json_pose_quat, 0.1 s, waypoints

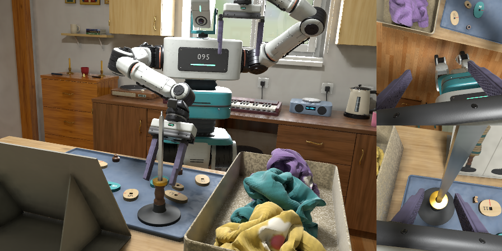R 691 -140 121, 53 -22 -82, -39 -92 0, 69. L 280 120 454, 0 0 -100, 0 -100 0, 128. Base. Camera 1606 -98 514, -97 3 -25, 2 100 4
{"right": {"position": [0.691, -0.140, 0.121], "rotation": [0.059, 0.935, -0.190, 0.294], "gripper": 0.069}, "left": {"position": [0.280, 0.120, 0.454], "rotation": [0.001, 1.000, 0.000, -0.001], "gripper": 0.128}, "base": [0.000, 0.000, 0.000]}

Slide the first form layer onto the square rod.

{"right": {"position": [0.665, -0.130, 0.129], "rotation": [0.061, 0.934, -0.193, 0.294]}, "left": {"position": [0.280, 0.120, 0.455]}}
